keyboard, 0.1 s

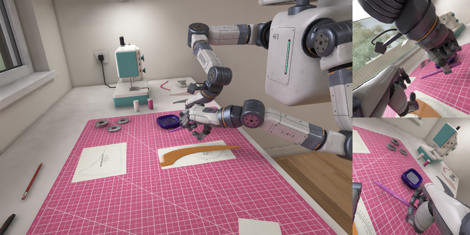R 48 354 800, -2 100 -1, -61 0 80, 0, tips 18 35 106, 19 56 108, 6 45 63, -10 42 56, -22 42 51. L 17 325 677, -53 80 28, 71 60 -37, 14, tips 17 -27 106, 17 -68 108, 6 -43 74, -10 -40 66, -21 -39 60. Camera 391, -2 37 93, 100 6 0

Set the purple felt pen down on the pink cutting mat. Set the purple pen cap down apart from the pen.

R> r2 q5 L> a2 f2 w10
